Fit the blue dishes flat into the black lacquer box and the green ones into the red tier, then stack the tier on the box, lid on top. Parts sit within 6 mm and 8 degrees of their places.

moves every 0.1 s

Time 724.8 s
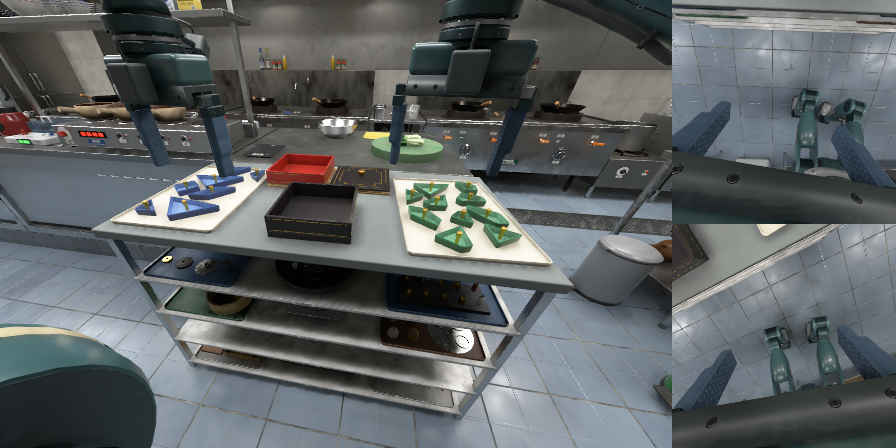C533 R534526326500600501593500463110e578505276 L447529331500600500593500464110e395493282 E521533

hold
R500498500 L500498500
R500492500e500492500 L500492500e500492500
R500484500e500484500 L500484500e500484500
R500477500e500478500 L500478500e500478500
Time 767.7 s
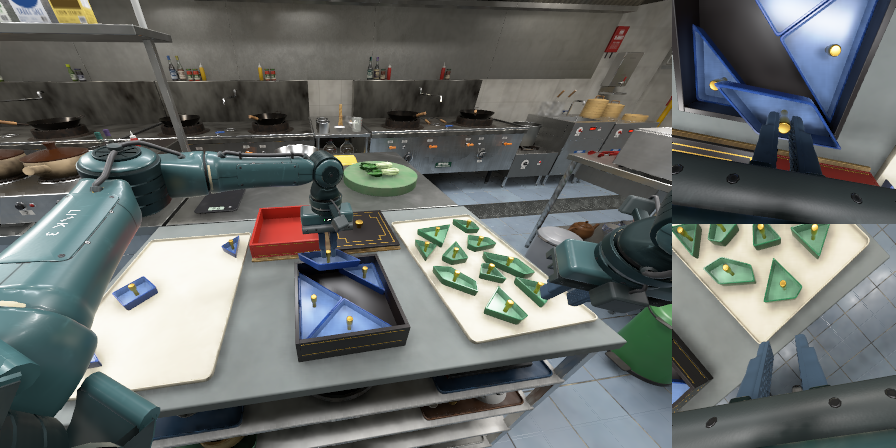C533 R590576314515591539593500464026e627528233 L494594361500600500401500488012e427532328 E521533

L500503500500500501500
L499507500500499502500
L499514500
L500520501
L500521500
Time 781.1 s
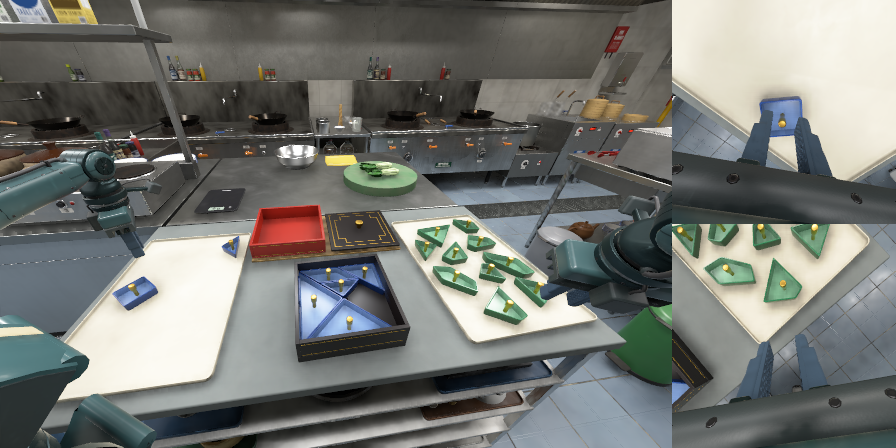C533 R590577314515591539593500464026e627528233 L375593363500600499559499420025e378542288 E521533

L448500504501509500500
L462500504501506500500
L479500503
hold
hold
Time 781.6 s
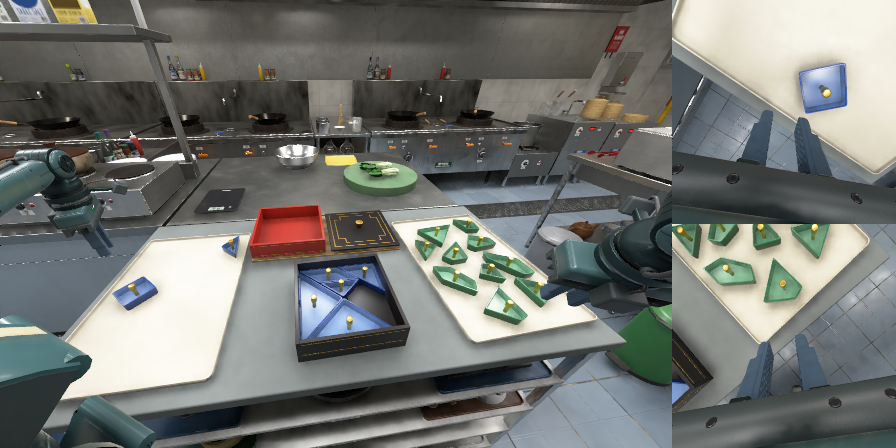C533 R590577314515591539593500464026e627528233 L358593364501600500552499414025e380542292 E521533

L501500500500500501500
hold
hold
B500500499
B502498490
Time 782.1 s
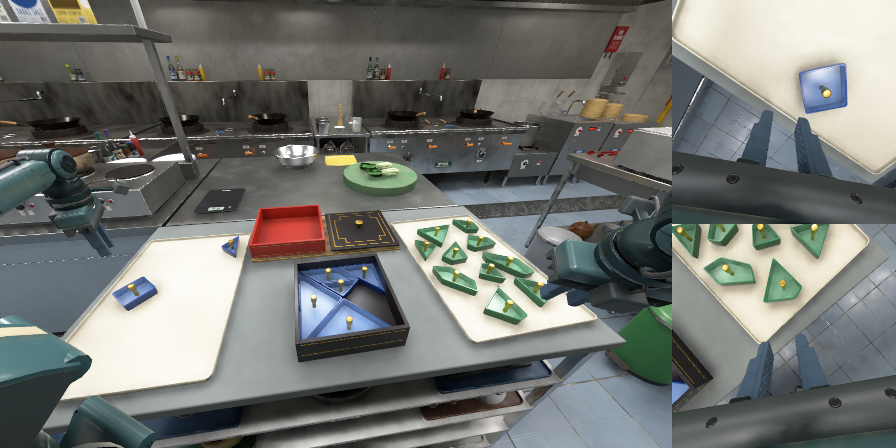C533 R590577314515591539593500464026e627528234 L358593364500600500552500414025e380542292 E521533

B506494473
B509490455
B512487442
B513486436
L500500500 B513486438
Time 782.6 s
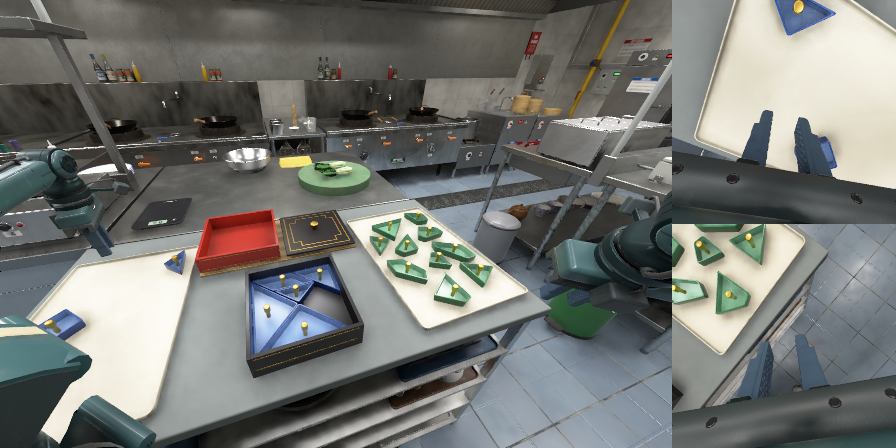C533 R590577314515591539593500464026e626528236 L359593364500600500551500414025e377542288 E521533

B511488446
B508492461
B504496480
hold
hold
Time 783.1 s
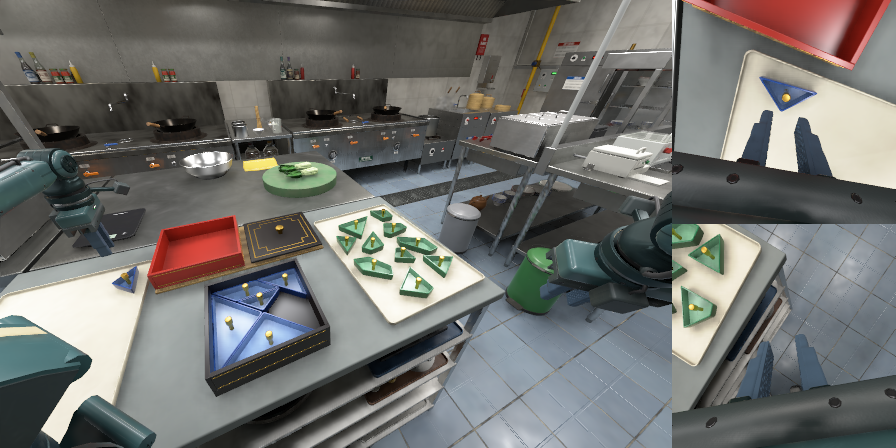C533 R590577314515591539593500464026e627528233 L358593364500600500552500414025e380542292 E521533

hold
hold
hold
L501514499
L501529499
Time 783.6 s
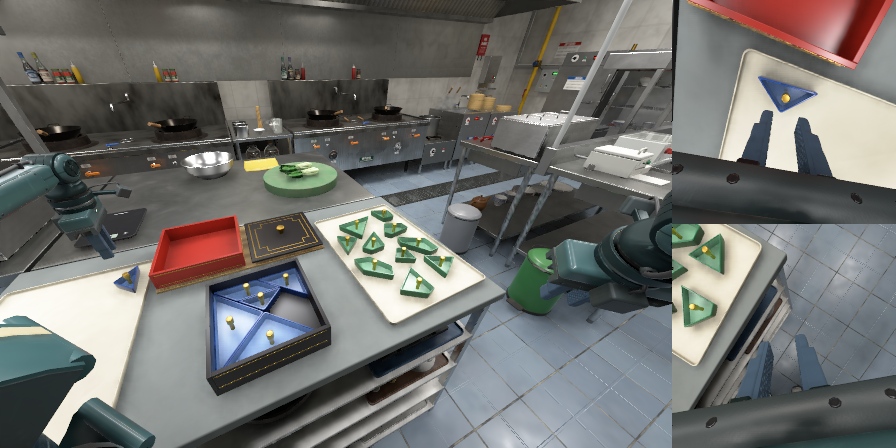C533 R590577314515591539593500464026e627528233 L359597364500600500551500414025e380543292 E521533

L501538499
L502539499
L502534499
L501526500
L500517500
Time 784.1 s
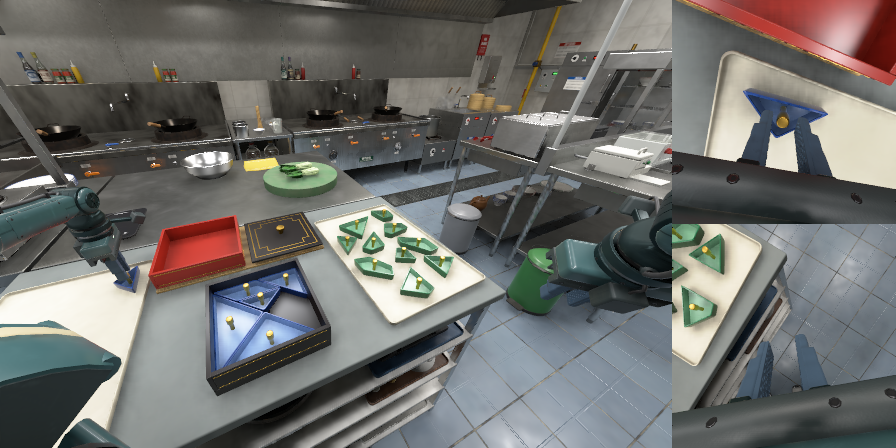C533 R590577314515591539593500464026e627528233 L359615364500600500552500414025e380545292 E521533

L500508500500500500475
hold
hold
hold
L500497500
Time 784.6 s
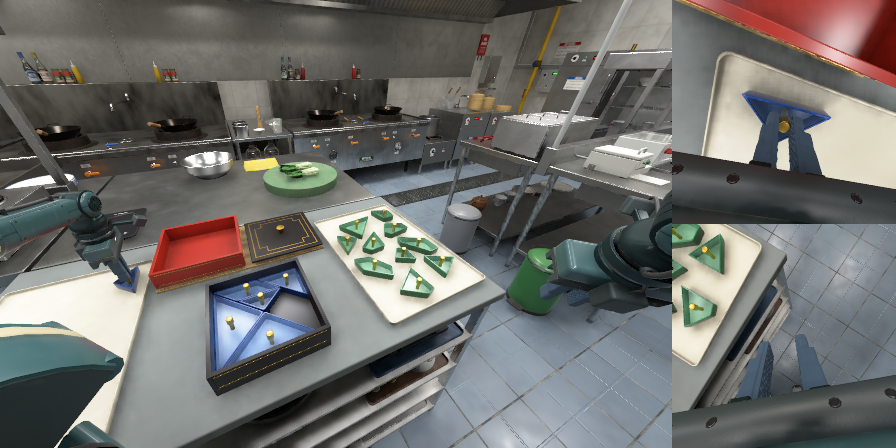C533 R590577314515591539593500464026e627528233 L360616364500600499552499414012e380546293 E521533

L500482500
L502465500
L510453498
L521451495
L538464491
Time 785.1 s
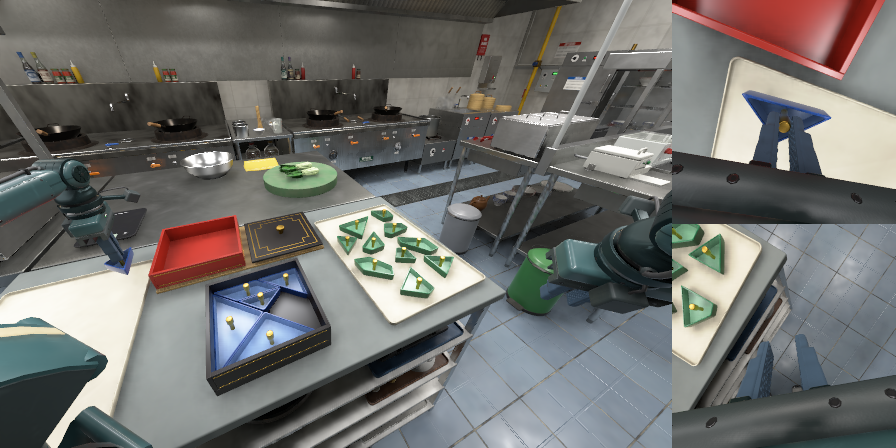C533 R590577314515591539593500464026e627528233 L365596362500600500552500414012e378543288 E521533

L554481487
L562494485499501499500
L564499485
L565501484499501498500
L564501484
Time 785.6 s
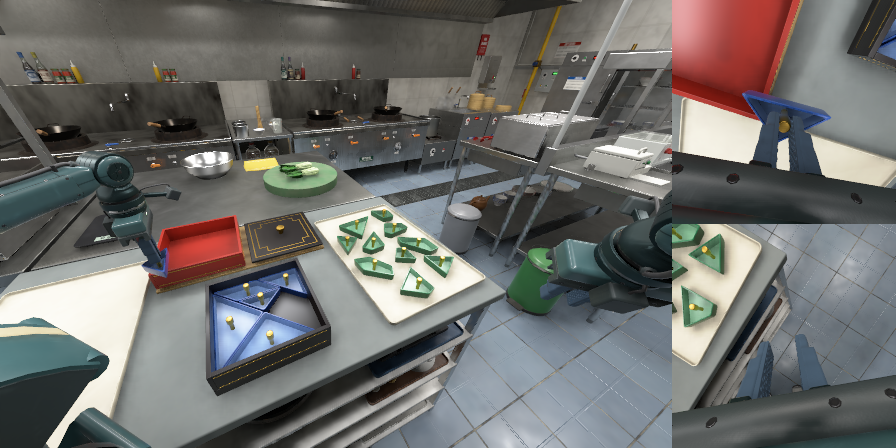C533 R590577314515591539593500464026e627528233 L397592354499600500551500414012e375541282 E521533

L564501484499501499500
L564501484499501499500
L565502484499501499500
L565501484499502499500
Re500500499 L564501484e514502526
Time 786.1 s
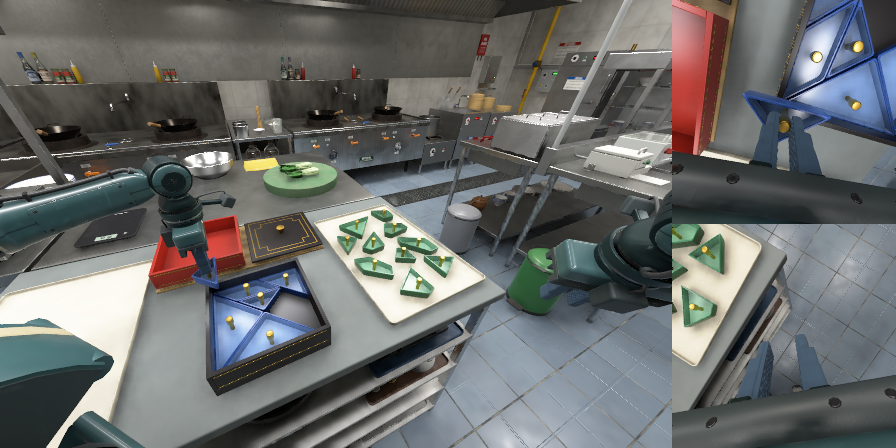C533 R590577314515591539593500464026e627528233 L430592346499600500549501413012e378543289 E521533

L563501484
L563500485500501499500
L562501484499501499500
L563500485499501499500
L562500485499501499500
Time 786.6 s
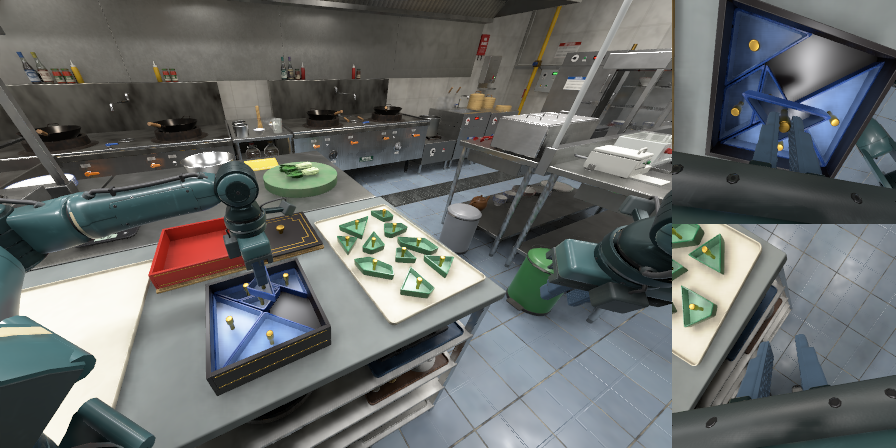C533 R590577314515591539593500464026e627528233 L463592338499600500547500412012e391544307 E521533

L561500485e540499536
L557501485500501499500
L544504489
L530509492
L514507497
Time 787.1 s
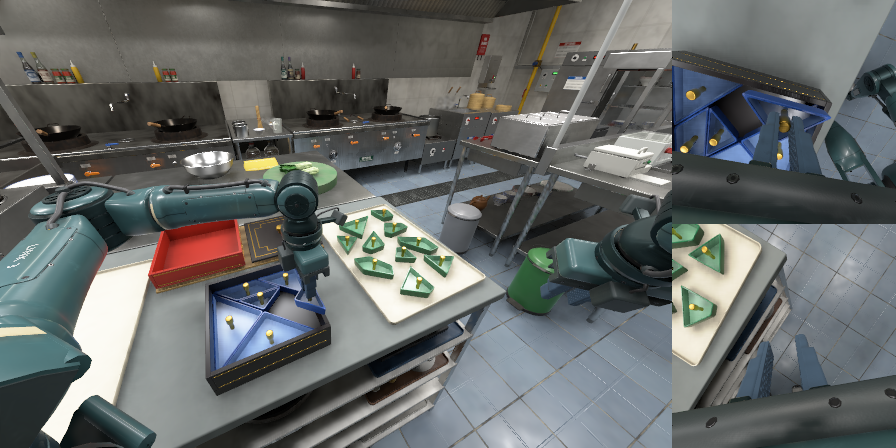C533 R590576314515591539593500464026e627528233 L486595332500600500546500411012e410545322 E521533

L504503499
hold
hold
L497500500
L495501500500501501500
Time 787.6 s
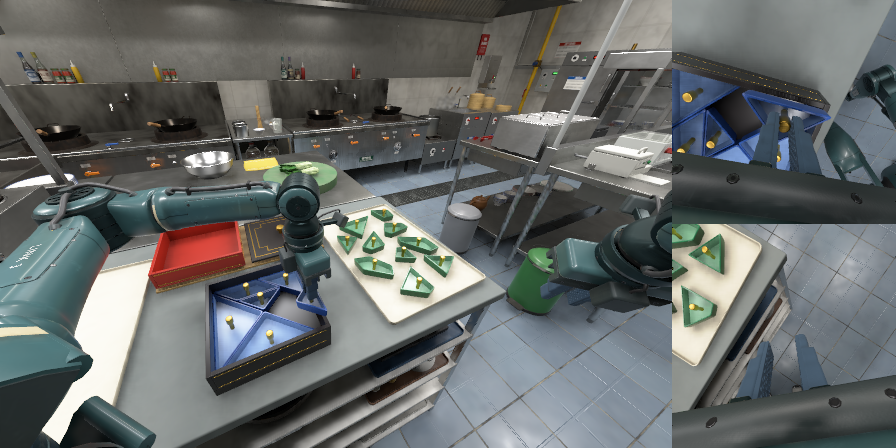C533 R590576314515591539593500464026e627528233 L486595332500600500546500411012e411545322 E521533

L493502501
L493504501500500501500
L495512500
L498521500
L500524500
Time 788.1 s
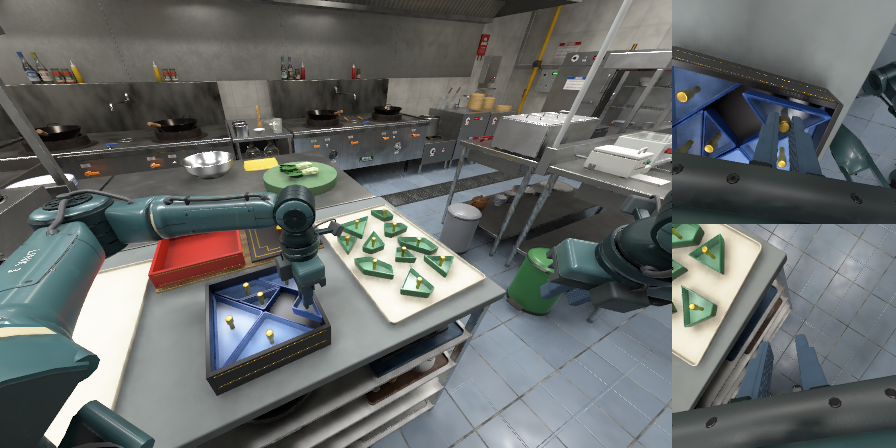C533 R590576314515591539593500464026e627528233 L483601332499600500546501411012e409547321 E521533

L500523500
L502519499
L503516499
L502511499
L501506499
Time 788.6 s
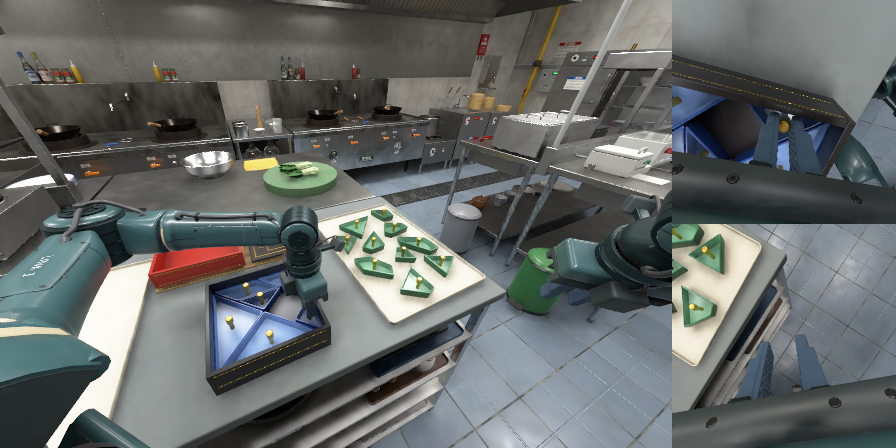C533 R590576314515591539593500464026e627528233 L484610332499600500546500411012e410551321 E521533

L500502500
L500501500
L500501500500500500500
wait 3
L500500500
hold
L500500500500500500514
L500500500500500500513
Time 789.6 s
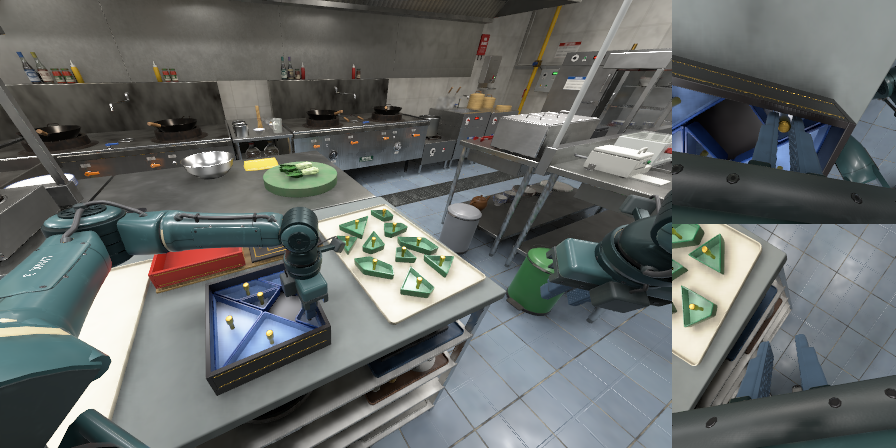C533 R590576314515591539593500464026e627528233 L484610332499600501546501411017e410551321 E521533

hold
hold
L500497500
L500480500
L496462500500499500500
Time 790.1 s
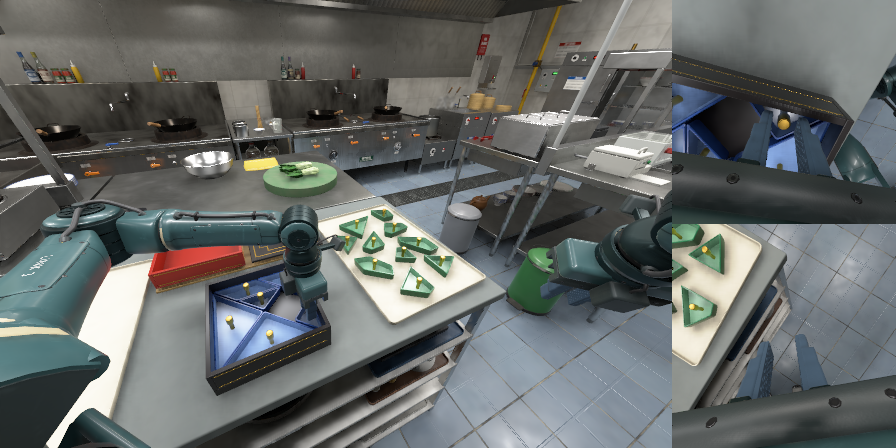C533 R590576314515591539593500464026e627528233 L484607332499600501546501411025e410550321 E521533

L478457497500495500500
L458465493499491501500e464483477
L442480490499485501500e451486463
L436494489499480501500
L433500488499475502500
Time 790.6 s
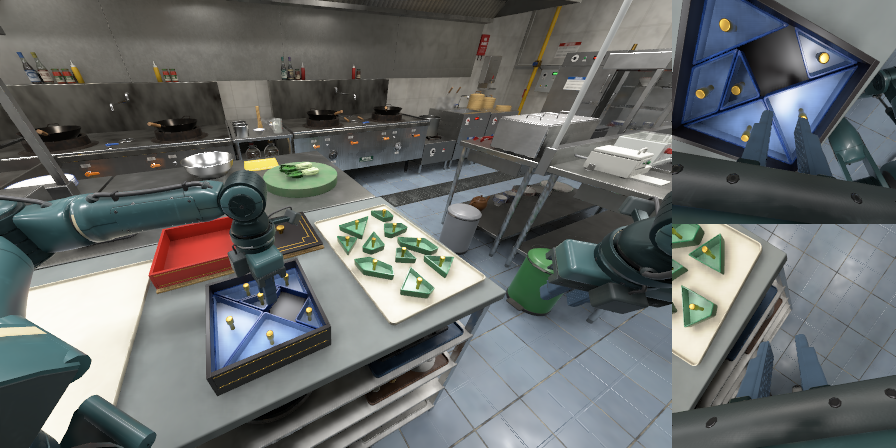C533 R590577314515591539593500464026e627528233 L462593329498600500564501423025e390543306 E521533

L432501488498473502500
L431500488498471501500
L431500488498469501500
L432500488498468502500
L432500489497467501500e486496441
